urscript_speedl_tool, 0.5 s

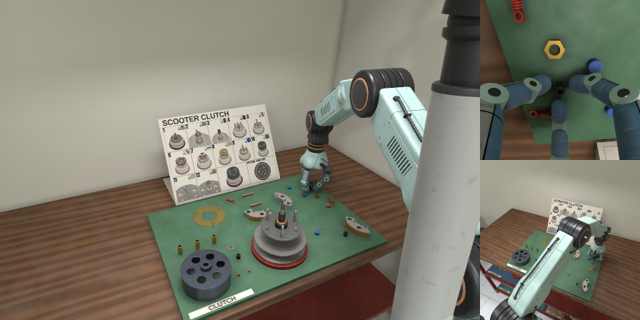R 265 622 953, 0 100 0, -98 0 20, 23, tips 0 -19 146, 17 10 146, -17 9 146. Base. Camera 654, 1 48 88, 100 -1 0

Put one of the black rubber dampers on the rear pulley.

speedl(in_tool([0.000, 0.000, 0.007, 0.00, 0.00, 0.00]), a=5)
rq_move(227)
set_thumb([0.000, 0.011, -0.001])
set_index([-0.006, -0.004, 0.000])
set_middle([0.006, -0.003, 0.000])
set_base([0.000, 0.000, 0.000])
